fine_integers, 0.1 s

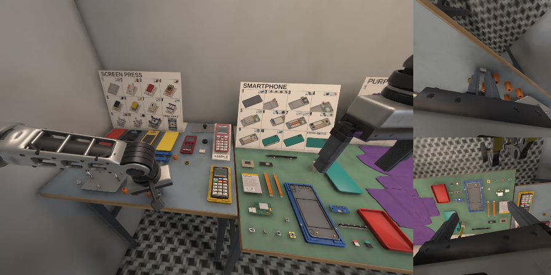R 289 -277 250, 0 0 -100, 0 100 0, 110. L 393 152 17, 23 6 -97, -27 96 0, 12. Base. Camera 127 -3 440, 80 -3 -60, -3 -100 0
28898,-27705,24979,8,-31409,-10,11000,39263,15219,1732,-3955,28743,457,1228,0,0,0

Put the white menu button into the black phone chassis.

28897,-27691,25003,7,-31410,-10,11000,39160,15122,2932,-3963,28742,461,724,-1,-4,-1
